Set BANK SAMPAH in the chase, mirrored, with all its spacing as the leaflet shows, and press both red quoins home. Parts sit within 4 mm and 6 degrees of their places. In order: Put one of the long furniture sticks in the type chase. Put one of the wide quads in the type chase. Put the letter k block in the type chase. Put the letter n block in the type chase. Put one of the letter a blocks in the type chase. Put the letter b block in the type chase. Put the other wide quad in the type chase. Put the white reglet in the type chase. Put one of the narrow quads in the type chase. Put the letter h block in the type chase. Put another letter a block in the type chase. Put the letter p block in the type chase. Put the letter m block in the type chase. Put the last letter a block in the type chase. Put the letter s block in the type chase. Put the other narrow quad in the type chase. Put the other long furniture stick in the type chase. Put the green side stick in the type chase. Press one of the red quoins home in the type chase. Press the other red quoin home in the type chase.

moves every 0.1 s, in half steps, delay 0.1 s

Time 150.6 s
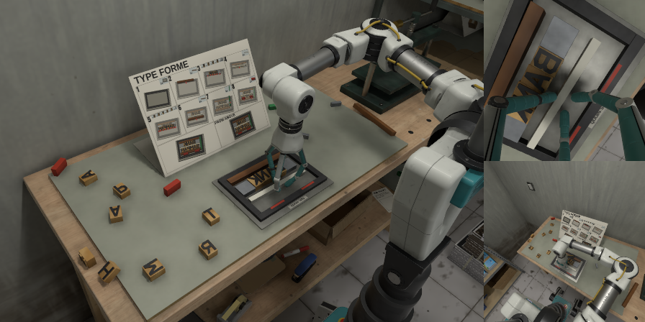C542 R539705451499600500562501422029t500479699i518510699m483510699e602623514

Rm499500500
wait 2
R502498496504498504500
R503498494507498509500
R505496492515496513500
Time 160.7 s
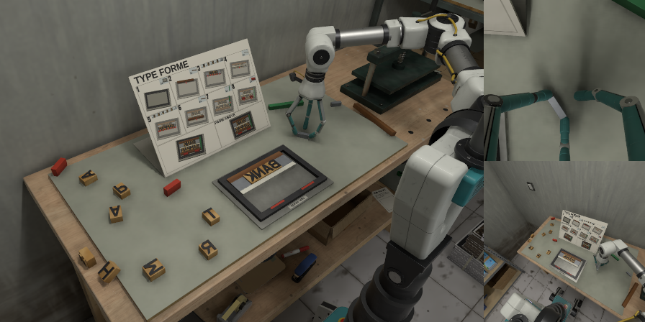C542 R566708518500600500597501523040t500472699i520512698m476515699e653621524

Rt500503499i501500500m504495499
R500492498i502501500m502496499
R500488498t500502500i503502501m501496500
R498486498t500503500i500501500m503495499
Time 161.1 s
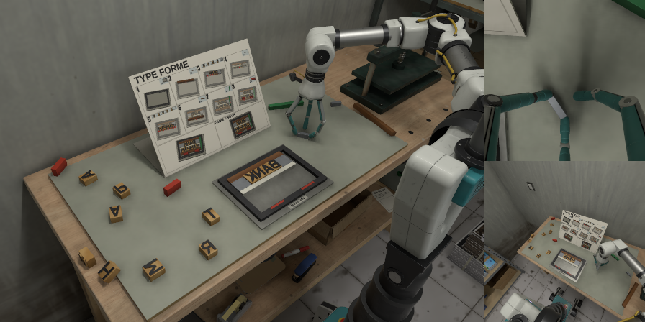C542 R566708518500600500597501523040t500472699i520511698m476515699e653621524

R500486498t500506499i497498499m506493498
R500486496m507494498
R500482496
R500468496t500504500i500500501m505495499
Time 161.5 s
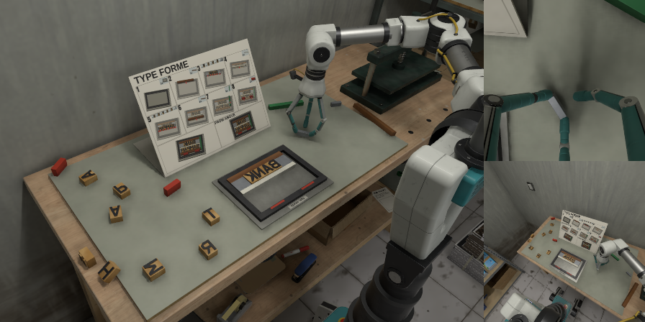C542 R566706518500600500597501523039t500472699i519511698m476515699e653620524

R500454496500502500500t500503500i502501501m503495499
R514446483502512504500i503502501
R527450468503524508500t500502499m502496499
R543466454505534513500i502501500m501497499
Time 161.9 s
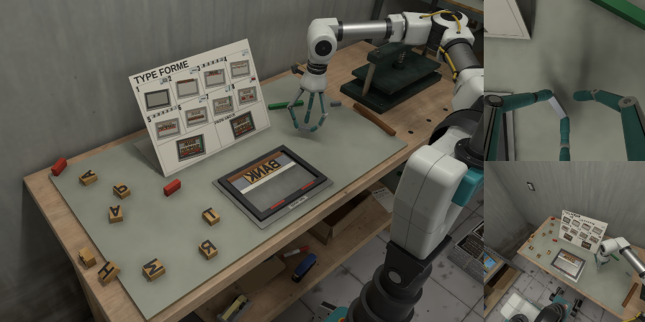C542 R566700518499600500598501521040t500472700i520511699m476515699e654618523

R547480448507540515500i502501500
R547492444507542515500i501500500m503497500e574484483
R547496444509542515500t500505499i496498499m508494498
R547498444509542513500t500507499i494497499m509493498
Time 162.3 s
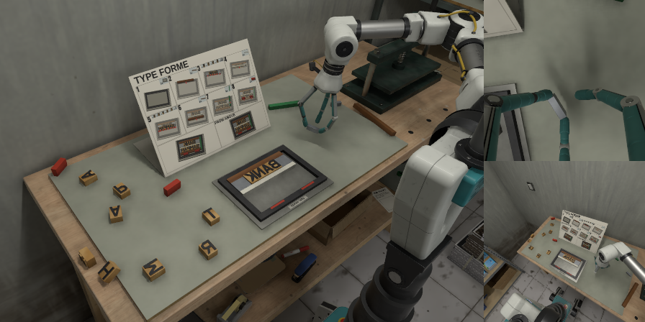C542 R573696511491600504600509500043t500472699i522513699m475515699e665617522

R547498444509540513500
R543500448509536511500t500505499i499500500m504493499
R536498455509530509500t500503499i502501500m503494499
R527498464507524507500i504502500m502495499
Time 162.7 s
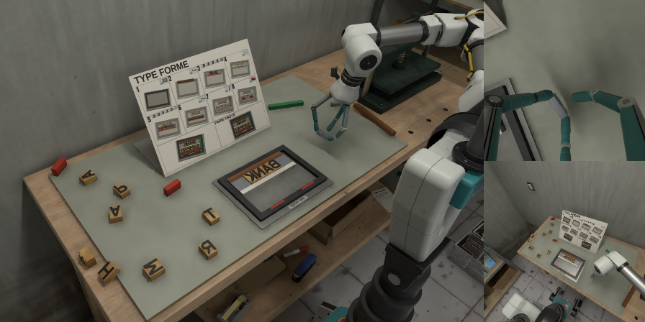C542 R580696502485598513596517478037t500473699i517510698m477516699e674616519

R521498474506518505500t500502500i504502501m502495499
Rm501496499
R505498490m502496499
hold
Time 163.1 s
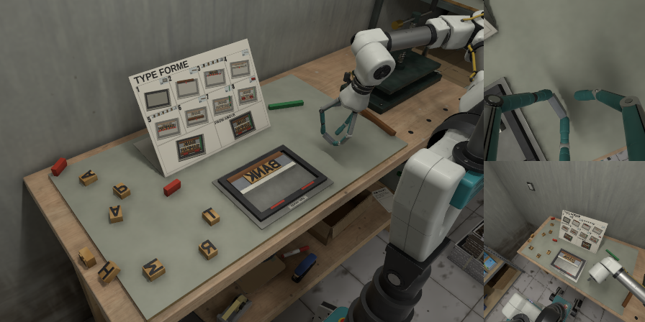C542 R584696498484597518592522468042t500472700i521512699m475515700e677616518

Rt500502499m502497499
Ri501501500
hold
Rt500504499i498499499m506495499 B500503500
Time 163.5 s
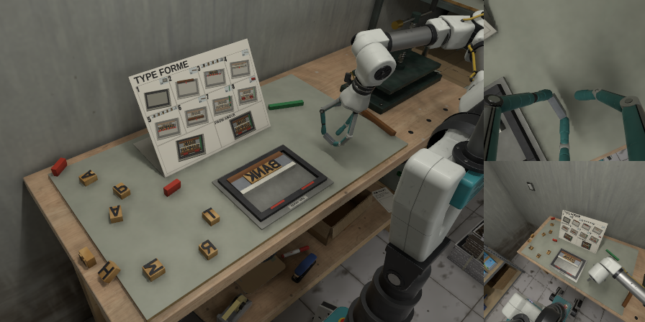C542 R584696498484597518592522467042t500472699i522513699m475515699e676616518

Rt500506499i495497499m509494498 B500510500
R498498496t500507499i494496499 B500521500
Rm507493498 B500533500
Rt500505499i501500500m504493499 B500545500
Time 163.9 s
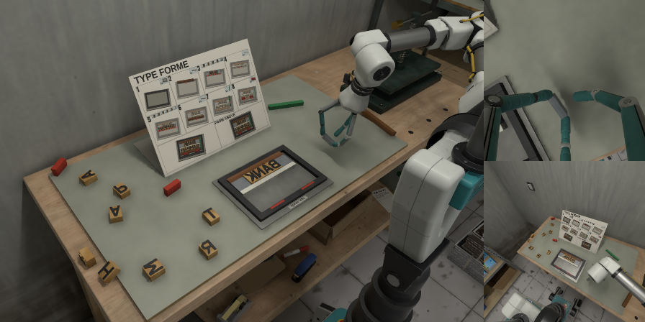C542 R582697496483597518592522467038t500473699i518510698m477516699e673615516

Rt500503499i503502500m502493499 B500554500
Rt500502500i504503501m501494500 B500560500
Ri503502501m501495499 B500564500
R502498498500502500500t500502500i503501501m502497499 B500567500
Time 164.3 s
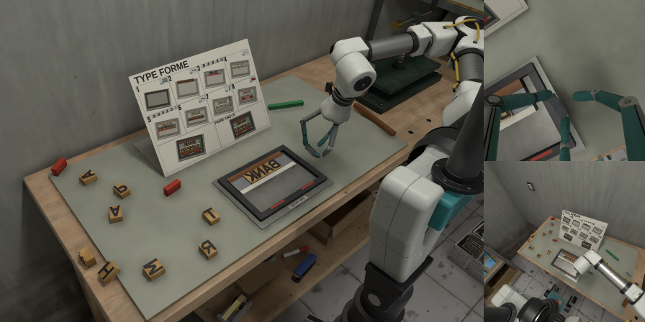C542 R565696481484597518592521468040t500472699i519511698m476515700e655615502

Ri502501500 B500568500
B500568500
Ri501501500m502498499 B500565500
Rt500502499 B500560500
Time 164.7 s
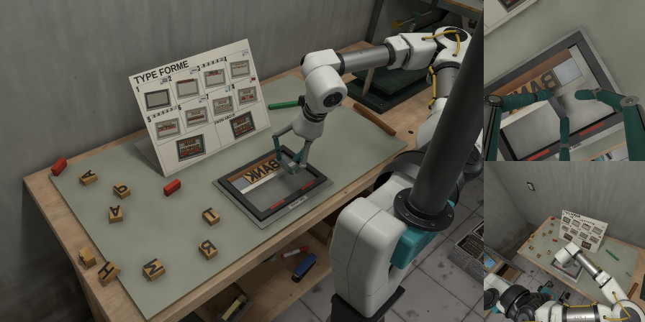C542 R544696462484597518592521467042t500472700i522513699m475515700e635615483

Rm503497499 B500553500
Rt500503499i498499500m505495499 B500545500
Rt500506499i495497499m508493498 B500535500
Rt500507499i494496499m508493498 B500525500
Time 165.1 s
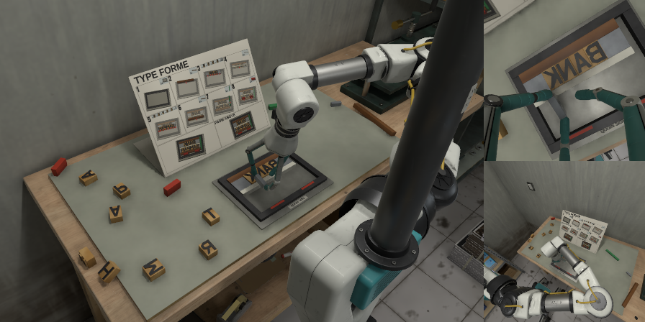C542 R526696447484597518592521467042t500472699i522513699m475515699e620616467

Rt500506499i496498499 B500513500
Rt500504499i501500500m504494499
Rt500503499i503502500m503494499
Rt500502500i504502501m502495500
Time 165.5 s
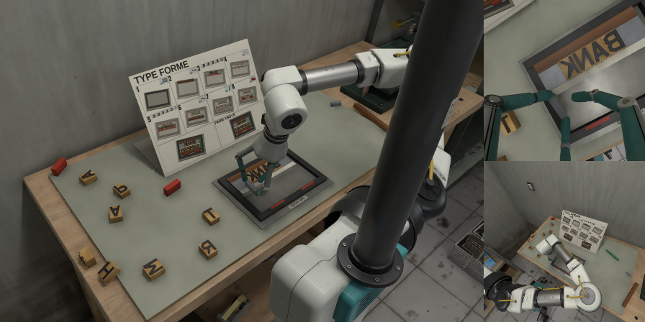C542 R521696442484597519592521467037t500473699i517510698m476516699e615616463

R500498498i503502501m502496499
Rt500502500m502496499
Ri502501500m502497499
hold
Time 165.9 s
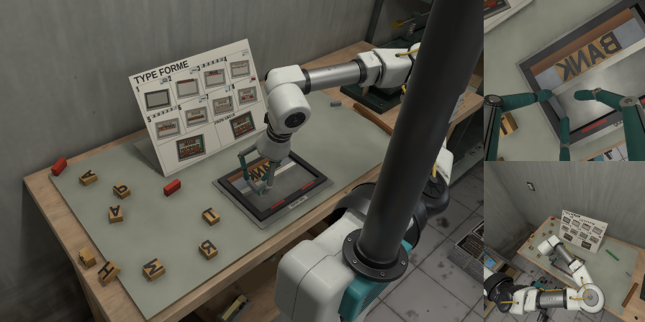C542 R523697443484597518592522467042t500472700i521512699m475515700e615616463

hold
hold
Rt500503499i499500500m503497499
R501500494i498499500m504496499
R503504490
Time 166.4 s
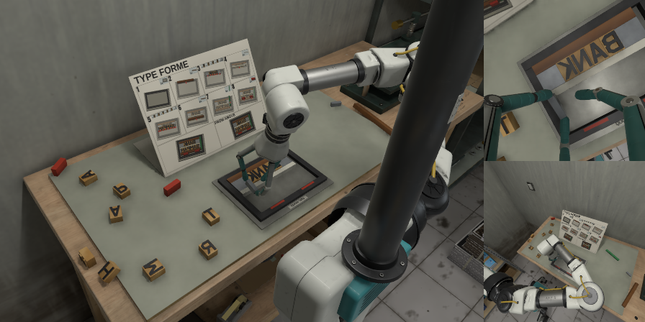C542 R522697443484597518592521467043t500472700i522513699m475515700e614616463

R505510486
R505514484
R505518484
R503520486i501500500m503496499
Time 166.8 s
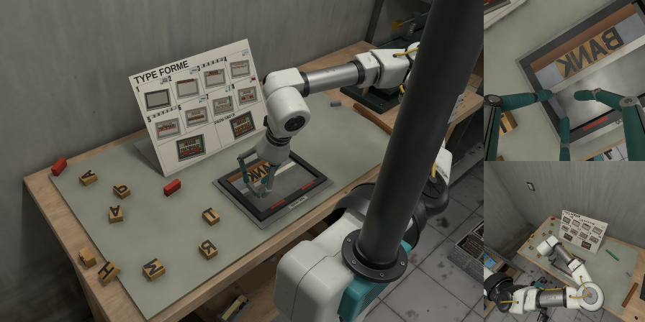C542 R523698442484597518592521467041t500472699i521512699m475515700e614616463

R503522490
R501522494t500502500i501501500
R500520496
R500518498t500503499
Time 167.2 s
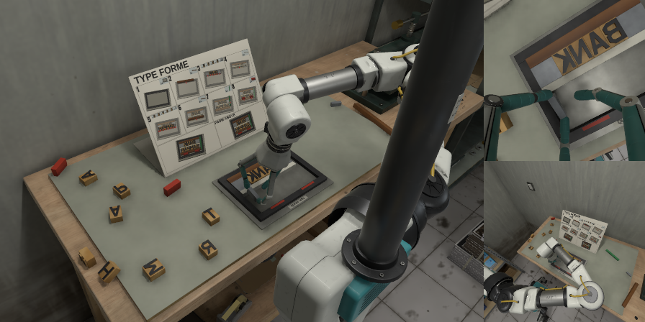C542 R523702440484597518592521467042t500472699i521512699m475515700e613618464

R498512500i499500500
R496506502
Rt500504499i498498499m505495498
Rt500505499i497498499m507494498
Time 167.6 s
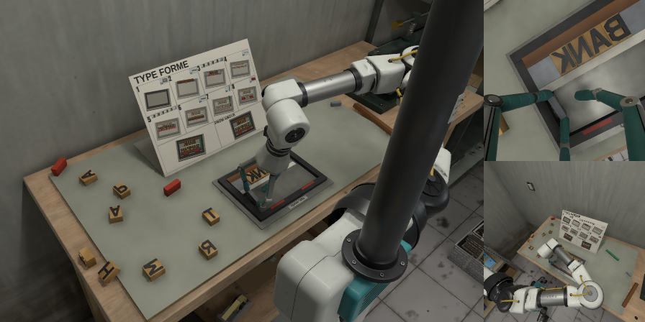C542 R523705441484597518592521467041t500472699i521513699m475515700e613619464

Rm506494498
Ri498499500
Rm504494499
Ri501500500m503494499
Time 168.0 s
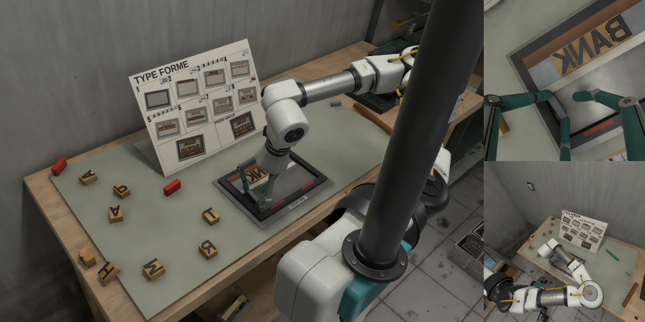C542 R523705441484597518592521467038t500472699i518510698m476515699e613619464

Rt500502500m502497500
Rt500499500i500501500m501500500
Ri500501500m500501500
Rt500498500i501501500m499501500
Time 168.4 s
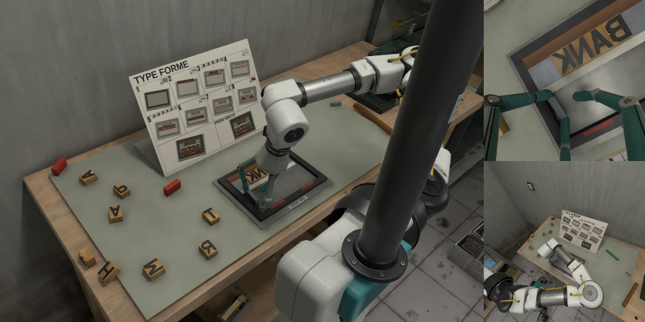C542 R523705441484597518592521467040t500471699i518511698m476516700e613619464

Rt500498500i503501500m498501500
Rt500497500i503501500m497501500
Rt500497500i507504501
Ri507504501m498500500
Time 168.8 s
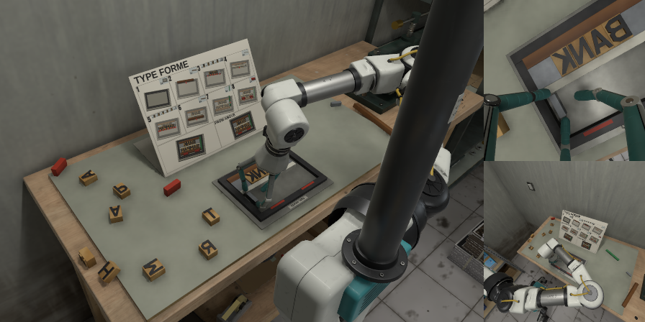C542 R523705441484597518592521467046t500468699i521512698m473517700e613619464

hold
Ri503502501m499499500
hold
hold
R500480496
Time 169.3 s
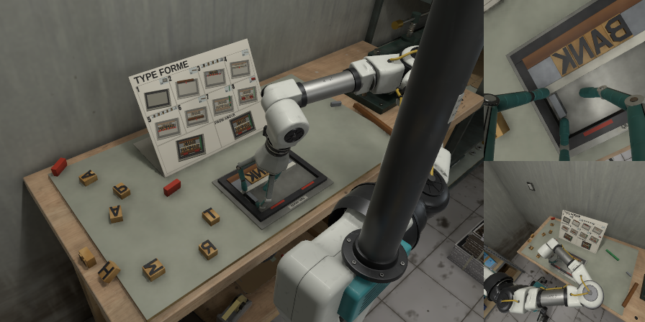C542 R523705441484597518592521467053t500467699i529517700m472516700e613619464

R497462494
R477444484499498492500
R453440469498498482500i499499499m502499499e406448515
R424452455497496472500t500501500i499499500m501500500
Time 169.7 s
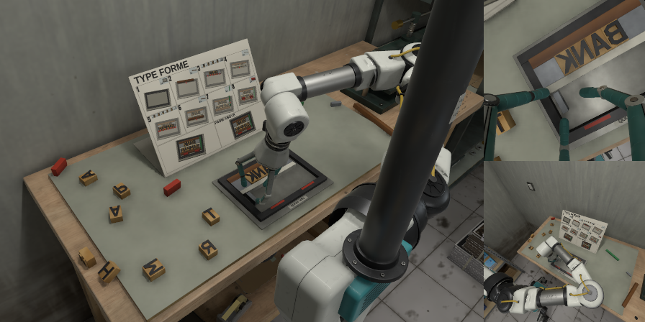C542 R522699440486597518592520467053t500467699i529517700m472516700e612617464

R407466445495496465500
R409478443495496467500
R420484448497496472500i499500500m501499500
R441488460498496478500t500501500m500499500e389482486
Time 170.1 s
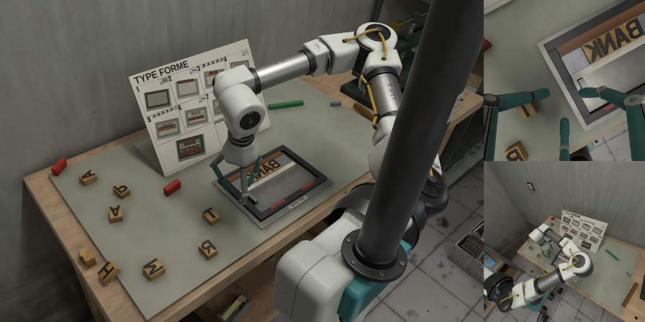C542 R508694432504599515595501469052t500468699i528516700m472516700e583608467

R456490472500498484500
R475494484
hold
hold
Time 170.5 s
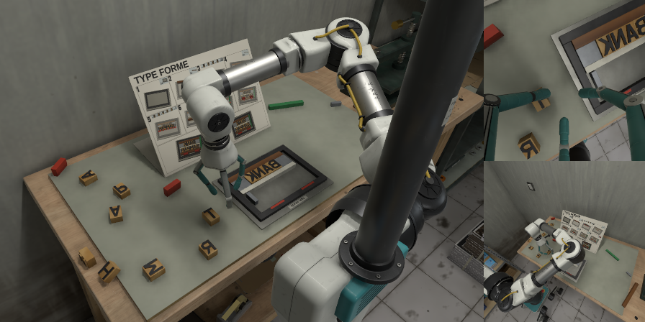C542 R501692427513598514595492470050t500469699i527516700m473515700e566605464

R500498496
hold
hold
hold
B500502500
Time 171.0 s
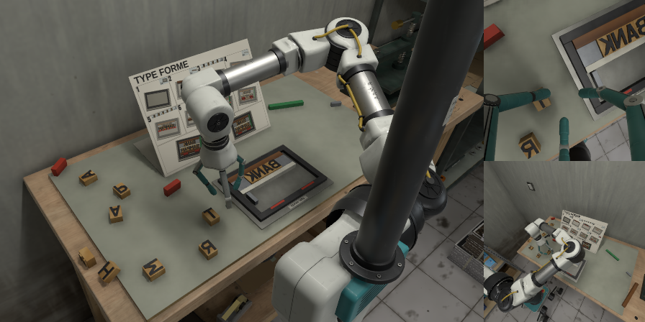C542 R501692427512598514595493470050t500469699i527516700m473515700e565605464

B500510500
B500524500
B500539500
R489496487500500498500 B500551500
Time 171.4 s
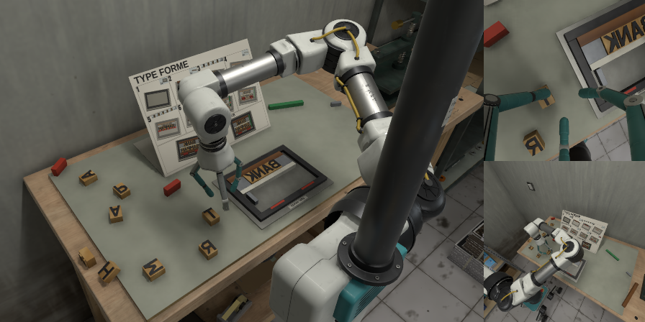C542 R498692424512598514595493470050t500469699i527516700m473515700e561605461

B500555500
B500552500
B500542500
B500527500
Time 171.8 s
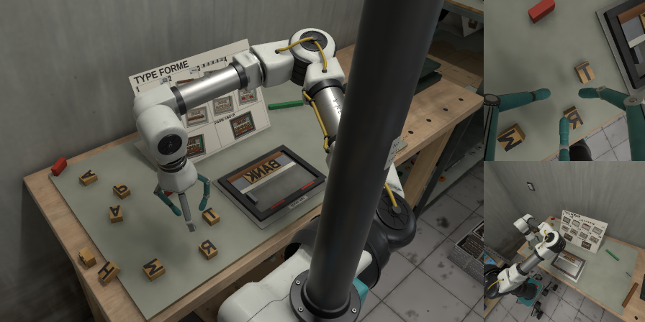C542 R479692407513598514595492470050t500469699i527516700m473515700e543604447

hold
hold
hold
R508500505
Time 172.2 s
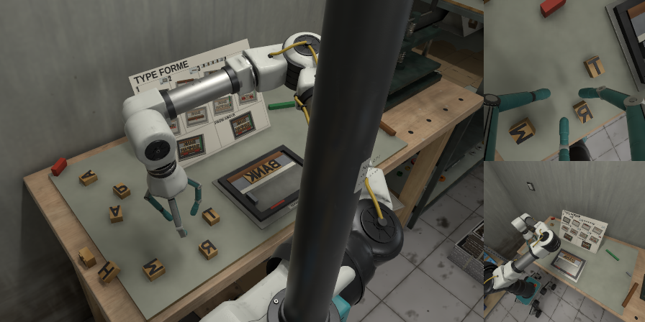C542 R477692405513598514595492470050t500469699i527516700m473515700e542605443

hold
hold
hold
hold
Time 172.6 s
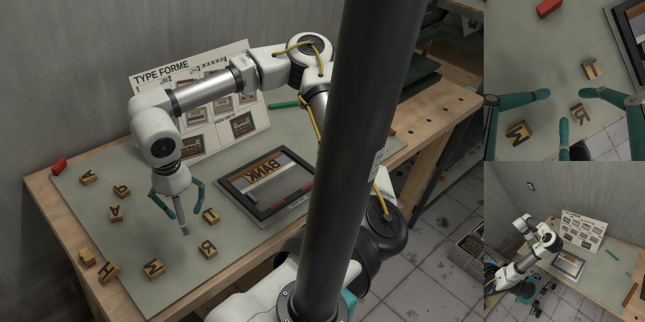C542 R477692406512598514595492470050t500469699i527516700m473515700e541605443

hold
hold
R498498496 B500500500
R483498488502500496500
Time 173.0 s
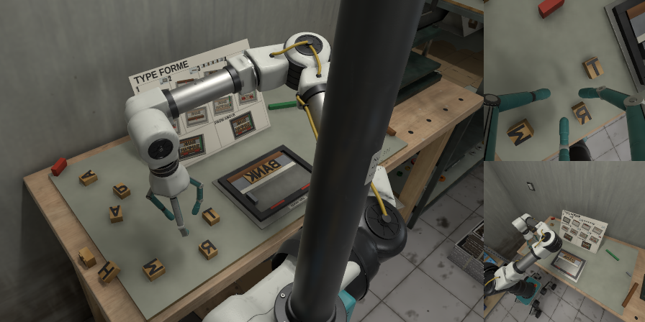C542 R477692405513598514595492470050t500469699i527516700m473515700e541605443

R462500476507498493500
R433500464511498487500
R412502452514496483500
R401500444516496481500
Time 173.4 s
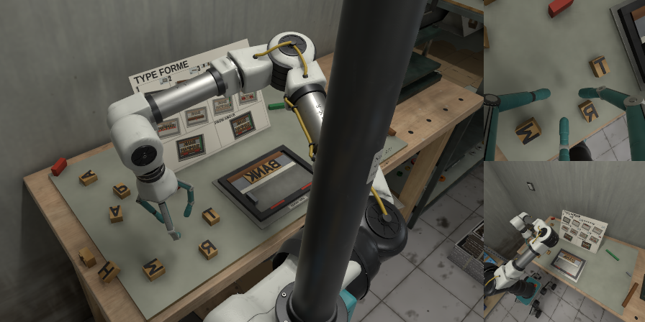C542 R470692402517597518595489470050t500469699i527516700m473515700e531604440

R395500440518496482500
R395502440518496482500
R395504438518498484500
R400510434515498487500e379514400
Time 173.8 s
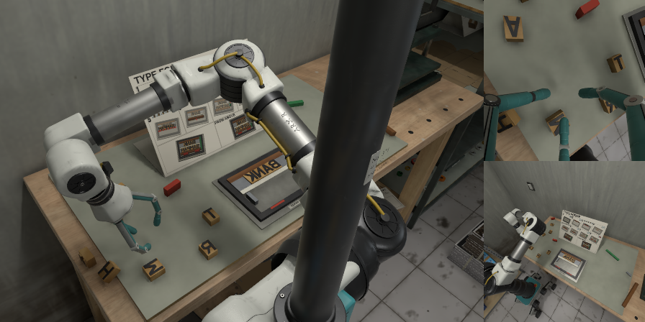C542 R454693394528592527594480471050t500469699i527516700m473515700e506604428

R408516433511498491500
R422520434
R435520442
R452518455
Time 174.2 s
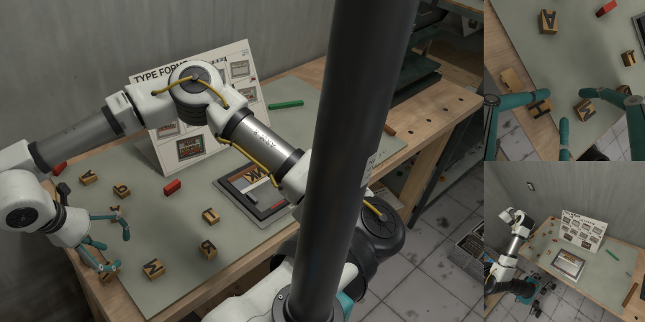C542 R439695384533589532593476470050t500469699i527516700m473515700e487607411

R465514467
R480510478
hold
hold
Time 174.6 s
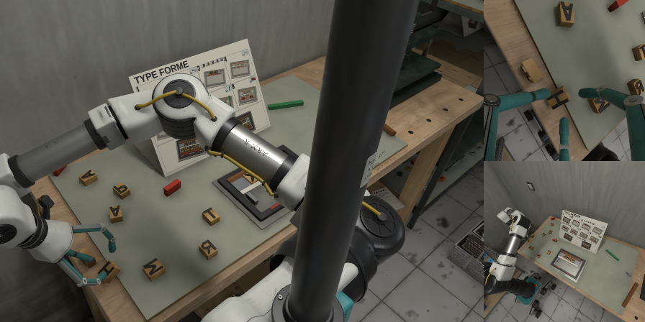C542 R433698378533589532593477470050t500469699i527516700m473515700e480610405

R500498498
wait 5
R502498498
hold
hold
R500498498
hold
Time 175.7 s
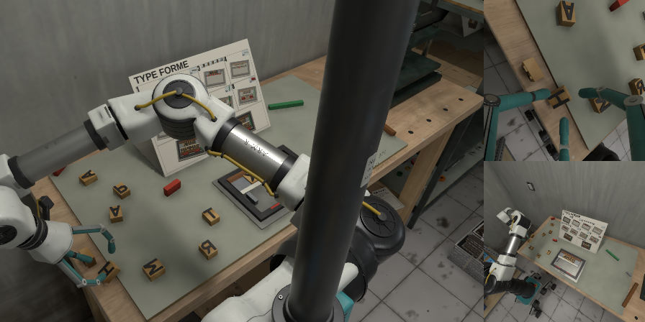C542 R433698378532589532593477471050t500469699i527516700m473515700e480610404

hold
R502504498502500498500
R504512500504500498500
R508522503
R510528505504502498500
R513532507
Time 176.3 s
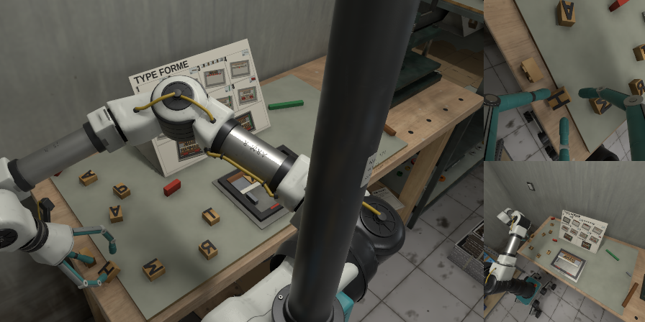C542 R433700379533588534593477470050t500469699i527516700m473515700e480611404

R513532507502502496500
R511528507
R509524507
R507518507
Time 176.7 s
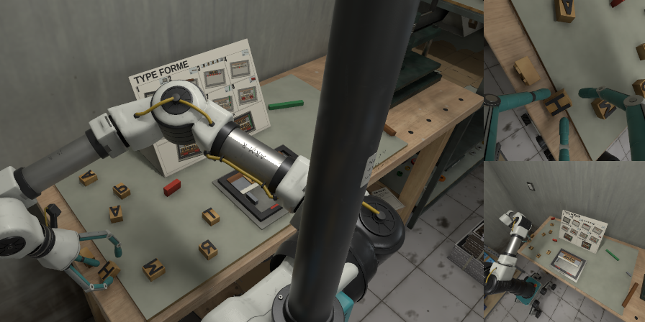C542 R436705380535587534592476469050t500469699i527516700m473515700e479614405

R508514505
hold
hold
hold
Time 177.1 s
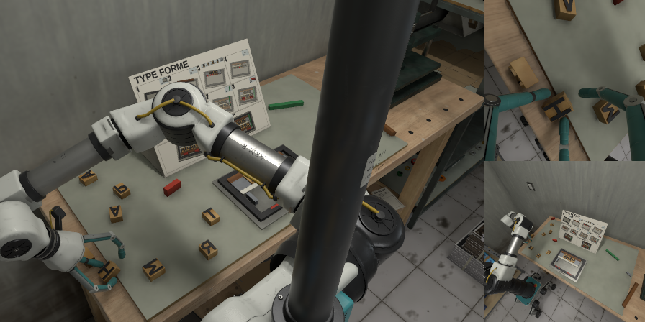C542 R437708382535587535592476469050t500469699i527516700m473515700e480616406

hold
Rt500505500i496497500m505498500
hold
Rt500505500i495497500m505497500
Rt500504500i495497500m504497500
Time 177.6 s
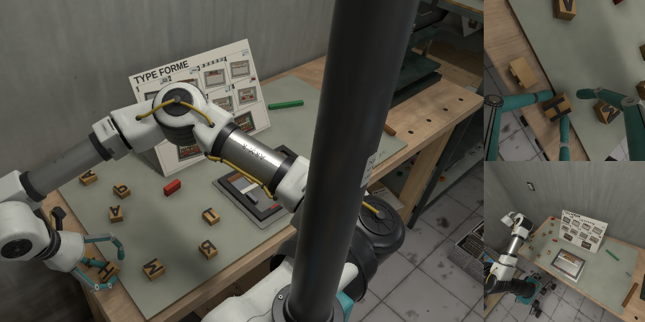C542 R437708382535587534592476469041t500473699i524513700m477514700e480616406

Ri495497499m505497499
Ri498499500m502499500
Rt500503499i497498499m504498499
Rt500507498i492496498m508494498
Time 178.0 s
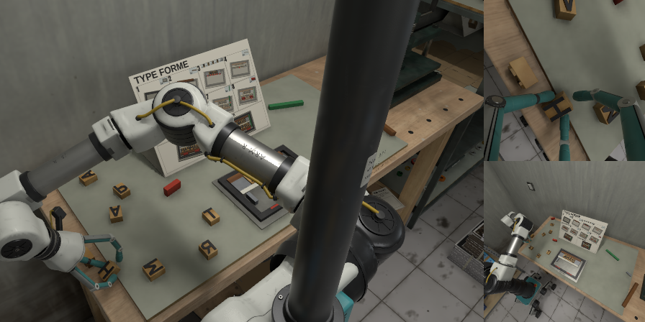C542 R437708382535587534592476469033t500476699i519511699m480512700e480616406

Rm508494497
Rt500507499i495497499m507493498
Rt500505499i500499500m505494498
Rt500503500i502501501m503494499
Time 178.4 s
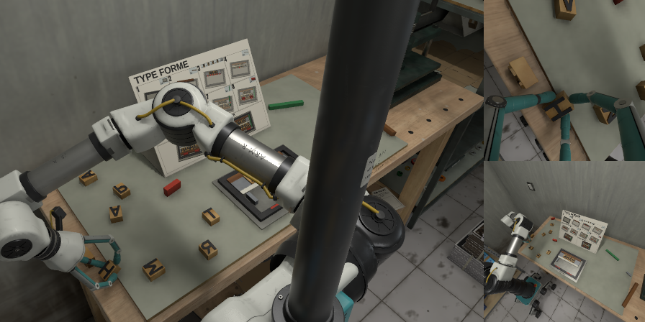C542 R437708382535587534592476469026t500478699i513507698m482512699e480616406

Rt500502500i503502501m502495499
Rt500502500m501496500
Rt500502499i502501500m501497499
Ri502501500
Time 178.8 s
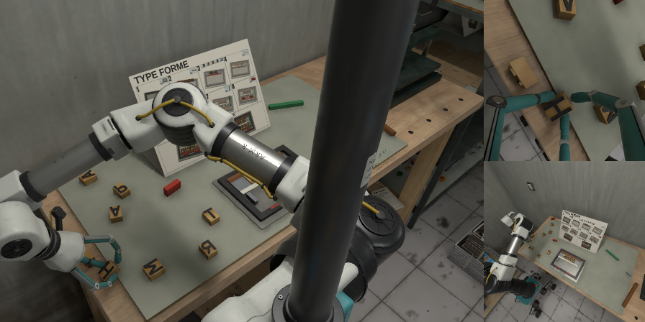C542 R437708382535587534592476469030t500477700i515509699m481512700e480616406

Rm501498499
Rm502497499
Rt500504499i497498499m506495498
Rt500506499i494497499m508493498
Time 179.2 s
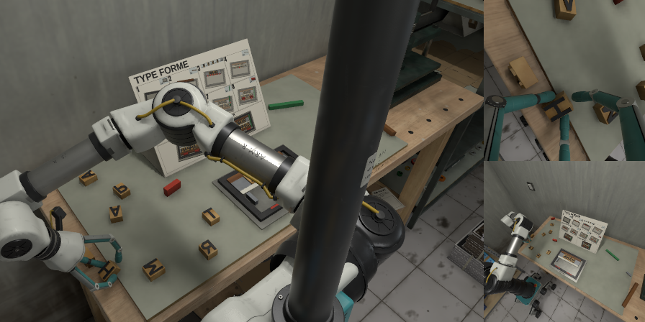C542 R437708382535587534592476469031t500477699i517510699m480512699e480616406

Rt500507499i494497499
Rt500506499i498499499m505494498
Rt500504499i502500500m503494498
Rt500503500i503501501m502495499
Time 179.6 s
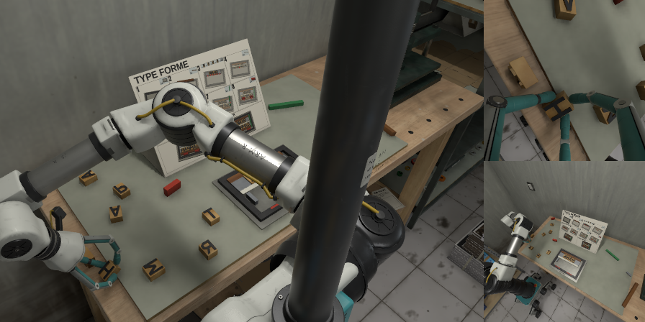C542 R437708382535587534592476469027t500478699i512508698m482512700e480616406

Rt500501499i503502501m501496499
R500494498i503502501m501497500
R500490498500498502500t500501500
R500486498t500503500i501500500m503497499
